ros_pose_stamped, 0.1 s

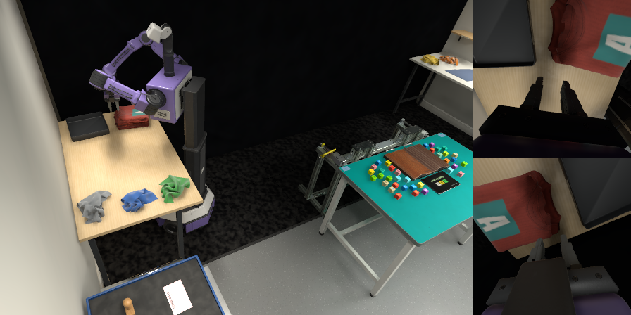R 524 -97 997, 0 0 -100, 91 42 0, 34. L 449 42 998, 0 0 -100, -87 -49 0, 36. Base. Camera -675 1688 2219, 11 -75 -65, -97 -22 8
right_pose: {position: {x: 0.5244, y: -0.0967, z: 0.9967}, orientation: {x: -0.538, y: -0.843, z: -0.002, w: 0.000}}
right_gripper: {position: 0.0338}
left_pose: {position: {x: 0.4492, y: 0.0419, z: 0.9976}, orientation: {x: -0.863, y: 0.505, z: 0.001, w: 0.001}}
left_gripper: {position: 0.0364}
base: {forward: 0.0000, left: 0.0000, turn_left: 0.000}

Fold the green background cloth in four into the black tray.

right_pose: {position: {x: 0.5243, y: -0.0968, z: 0.9966}, orientation: {x: -0.538, y: -0.843, z: -0.001, w: 0.001}}
left_pose: {position: {x: 0.4491, y: 0.0419, z: 0.9975}, orientation: {x: -0.863, y: 0.505, z: 0.001, w: 0.001}}
base: {forward: 0.0000, left: 0.0000, turn_left: 0.006}
